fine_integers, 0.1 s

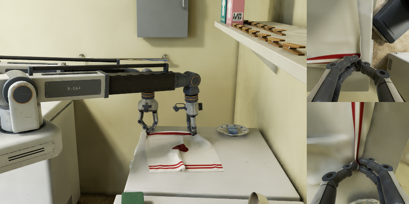R 748 -306 19, 7 -1 -100, 62 79 3, 1, tips 0 -9 145, 12 10 146, -12 8 147. L 604 -166 26, -1 -2 -100, -66 76 -1, 0, tips 0 5 146, 12 -6 147, -12 -5 148. Camera -296 -1256 575, 62 73 -28, 76 -65 -1
74807,-30597,1903,10010,29008,155,129,0,-922,14467,1152,1014,14592,-1152,820,14659,60429,-16560,2649,10924,-29266,204,0,0,512,14636,1151,-648,14710,-1151,-474,14786

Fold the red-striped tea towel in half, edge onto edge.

74817,-30590,1872,10007,29012,165,3202,0,-2722,14567,1151,2414,14692,-1151,2269,14613,60430,-16556,2657,10936,-29263,202,0,0,-402,14208,1152,47,14407,-1151,378,14401
